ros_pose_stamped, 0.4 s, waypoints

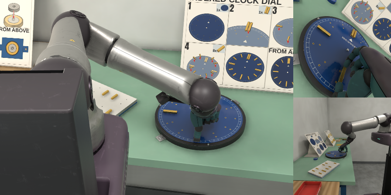R 399 -276 27, 0 0 -100, 99 -16 0, 23, tips 17 21 107, 17 73 108, 6 45 62, -10 43 56, -22 42 51. Base. Camera -539 -171 812, 82 3 -58, 2 -100 -2
pose: {position: {x: 0.3994, y: -0.2759, z: 0.0267}, orientation: {x: 0.763, y: 0.647, z: -0.001, w: 0.002}}
gripper: {position: 0.0228}
thumb: {thumb_x: 0.0174, thumb_y: 0.0210, thumb_z: 0.1068}
index: {index_x: 0.0165, index_y: 0.0728, index_z: 0.1077}
middle: {middle_x: 0.0064, middle_y: 0.0447, middle_z: 0.0624}
ring: {ring_x: -0.0101, ring_y: 0.0431, ring_z: 0.0557}
little: {little_x: -0.0218, little_y: 0.0418, little_z: 0.0511}
base: {forward: 0.0000, left: 0.0000, turn_left: 0.000}

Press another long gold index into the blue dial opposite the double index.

pose: {position: {x: 0.3996, y: -0.2749, z: 0.0227}, orientation: {x: 0.764, y: 0.645, z: -0.001, w: 0.002}}
gripper: {position: 0.0082}
thumb: {thumb_x: 0.0181, thumb_y: 0.0359, thumb_z: 0.1012}
index: {index_x: 0.0189, index_y: 0.0577, index_z: 0.1020}
middle: {middle_x: 0.0064, middle_y: 0.0448, middle_z: 0.0623}
ring: {ring_x: -0.0104, ring_y: 0.0426, ring_z: 0.0559}
little: {little_x: -0.0213, little_y: 0.0413, little_z: 0.0515}
base: {forward: 0.0002, left: 0.0002, turn_left: 0.000}
